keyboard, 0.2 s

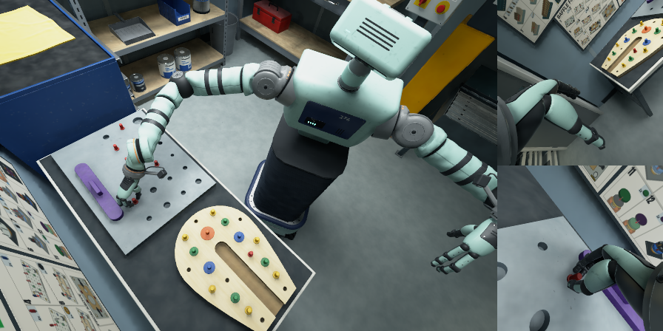R -294 753 309, 0 100 0, -59 0 -81, 15, tips 13 25 105, 18 53 105, 3 53 105. L 511 471 113, 0 100 0, 71 0 70, 81, tips 13 10 103, 18 -89 104, 3 -90 105. Base. Camera 794, 11 84 54, 99 -13 0

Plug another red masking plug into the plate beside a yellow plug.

R> x8 thumb 0 3 0 index 0 -3 0 middle 0 -3 0
